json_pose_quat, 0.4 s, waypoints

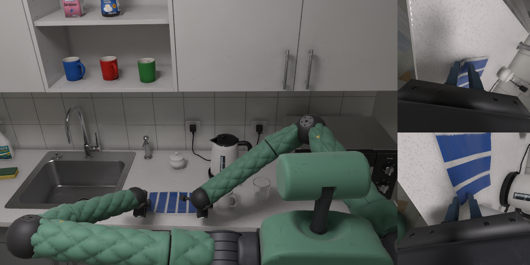R 609 340 940, 62 2 -78, 78 1 62, 22. L 608 608 939, 62 1 -78, 78 1 62, 22. Camera -633 254 2027, 87 7 -49, 6 -100 -3
{"right": {"position": [0.609, 0.340, 0.940], "rotation": [0.228, 0.662, 0.674, 0.237], "gripper": 0.022}, "left": {"position": [0.608, 0.608, 0.939], "rotation": [0.228, 0.663, 0.672, 0.236], "gripper": 0.022}}

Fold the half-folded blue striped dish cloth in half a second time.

{"right": {"position": [0.596, 0.347, 0.972], "rotation": [0.212, 0.718, 0.624, 0.224], "gripper": 0.030}, "left": {"position": [0.609, 0.600, 0.971], "rotation": [0.210, 0.721, 0.626, 0.213], "gripper": 0.030}}
